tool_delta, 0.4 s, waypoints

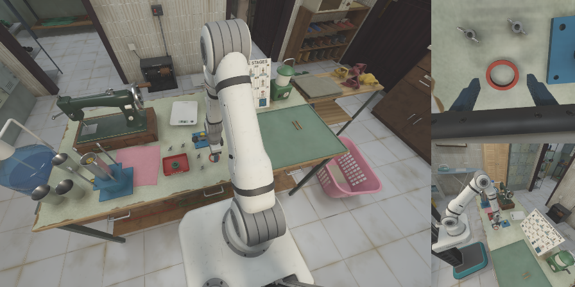R -9 759 480, 0 100 -1, -26 1 97, 75. Base. Camera 801, 0 81 58, 100 0 0

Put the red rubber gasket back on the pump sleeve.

R499499524500500500500 B500500500
